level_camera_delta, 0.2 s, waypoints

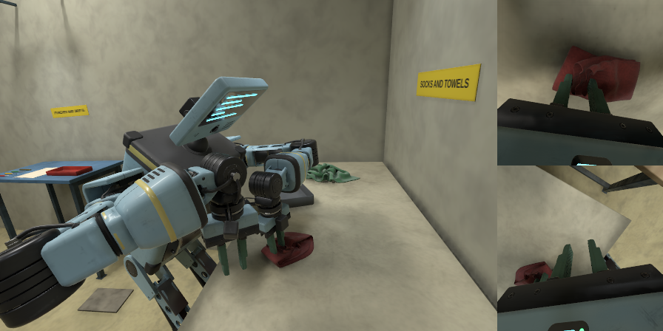R -62 345 446, 0 100 0, -92 0 -38, 28. L 46 444 648, 10 99 10, 69 -14 71, 28. Base. Camera 1326, -3 28 96, 100 9 0

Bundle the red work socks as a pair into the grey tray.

R500500500 L486495485 B500500500
